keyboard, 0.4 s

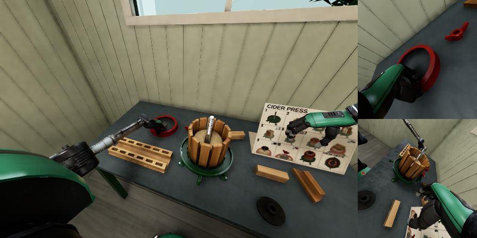R 455 360 298, 0 100 0, -86 0 51, 65, tips 15 6 124, 21 87 126, 4 87 126, -13 87 122, -27 89 109. L -152 602 592, 0 100 0, -22 0 -98, 7, tips 15 -35 124, 24 -58 125, 6 -56 125, -10 -40 65, -22 -39 59. Base. Camera 631, -2 63 78, 100 3 0

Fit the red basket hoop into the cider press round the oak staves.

R> x1 L> x7 thumb 3 -17 -11 index -2 11 -7 middle 0 10 -6 ring 0 0 -3 little 1 -1 -3
